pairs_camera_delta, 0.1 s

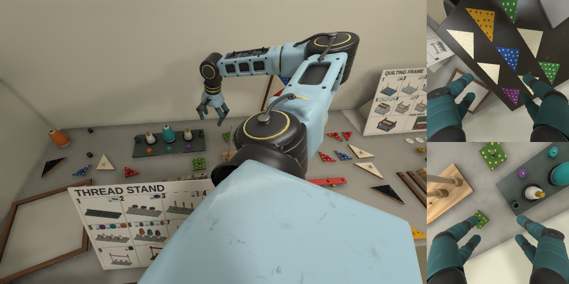R -3 -104 701, -1 61 79, -90 -36 26, 62, tips 19 -39 131, 19 39 131, -19 39 131, -19 -39 131. L -483 347 140, 0 61 79, -55 66 -51, 80, tips 18 48 131, 19 -48 131, -19 -49 131, -19 48 131. Base. Head -64 52. Camera 637, 0 -61 -79

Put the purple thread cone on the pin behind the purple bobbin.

R: position x=+66 y=-4 z=+1 rotation rx=+0.0 ry=+2.8 rz=+2.8 grip=+1 thumb thumb_x=+0 thumb_y=-1 thumb_z=+0 index index_x=+0 index_y=+1 index_z=+0 middle middle_x=+0 middle_y=+0 middle_z=+0 ring ring_x=+0 ring_y=-1 ring_z=+0 | L: position x=+0 y=+0 z=+0 rotation rx=-0.1 ry=+0.0 rz=+0.0 grip=+1 thumb thumb_x=+0 thumb_y=+0 thumb_z=+0 index index_x=+0 index_y=+0 index_z=+0 middle middle_x=+0 middle_y=+0 middle_z=+0 ring ring_x=+0 ring_y=+0 ring_z=+0 | base forward=+0 left=+0 turn_left=+0.0
